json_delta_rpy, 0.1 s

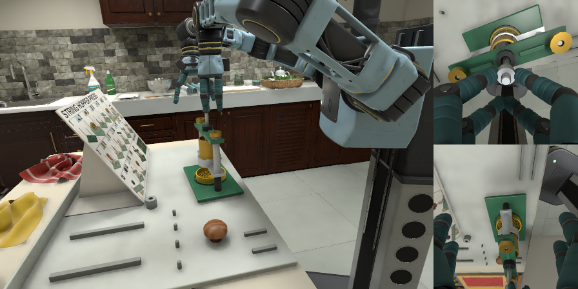R 528 -71 241, -10 24 -97, -92 -38 0, 112, tips 18 -66 131, 19 66 131, -19 66 131, -19 -66 131. L 436 85 243, 0 0 -100, 14 -99 0, 14, tips 19 15 131, 19 -15 131, -19 -7 131, -19 4 131. Base. Camera 295 754 377, 19 -92 -34, -98 -18 -4

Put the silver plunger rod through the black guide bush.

{"left": {"position": {"x": 0.1, "y": -0.1, "z": -2.3}, "grip": 0.00}}
